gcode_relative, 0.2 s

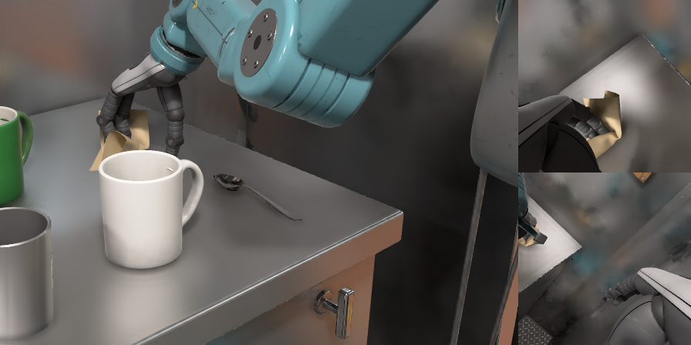R 398 -96 216, 0 0 -100, 100 0 0, 96, tips 15 -12 123, 21 106 124, 4 106 125. L 561 165 16, -4 -2 -100, -94 -33 4, 53, tips 15 -15 124, 21 -83 125, 4 -83 125. Camera -209 740 400, 65 -65 -40, -70 -71 2

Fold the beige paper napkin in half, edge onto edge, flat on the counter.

T2 G91 G1 X0.0 Y0.0 Z0.0 A0.0 B0.0 C0.0 S54.7
T2 M100 (middle) 0.0 1.1 0.6
